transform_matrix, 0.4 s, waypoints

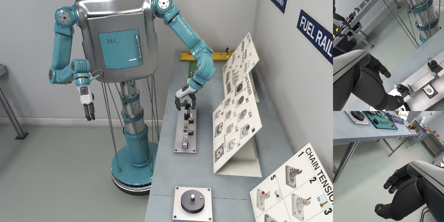R 399 -170 1024, 0 0 -100, 100 0 0, 37, tips 15 21 124, 21 73 125, 4 73 125. L 416 267 996, 0 10 -99, 25 96 10, 31, tips 16 -15 124, 15 -78 126, 6 -43 74. Base. Camera 1394 44 1704, -80 11 -58, 17 98 -6
right matrix: -0.002 1.000 0.000 0.399 1.000 0.002 0.005 -0.170 0.005 0.000 -1.000 1.024; gripper: 0.037; thumb: 0.015 0.021 0.124; index: 0.021 0.073 0.125; middle: 0.004 0.073 0.125
left matrix: -0.967 0.253 -0.001 0.416 0.252 0.962 0.104 0.267 0.027 0.100 -0.995 0.996; gripper: 0.031; thumb: 0.016 -0.015 0.124; index: 0.015 -0.078 0.126; middle: 0.006 -0.043 0.074
base: 0.000 0.000 0.000

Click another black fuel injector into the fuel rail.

right thumb: 0.016 0.021 0.124
left matrix: -0.968 0.253 -0.003 0.406 0.253 0.968 0.002 0.237 0.003 0.001 -1.000 0.995; thumb: 0.015 -0.015 0.124; index: 0.015 -0.079 0.126
